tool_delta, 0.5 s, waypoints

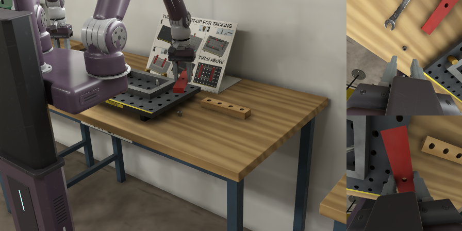R 4 611 1571, 0 100 -2, 98 0 -21, 40. L -506 573 1840, -1 100 0, 99 1 -17, 33. Base. Camera 1603, -2 44 90, 100 5 0

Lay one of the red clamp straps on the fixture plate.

R569389500500501545490 L500500500
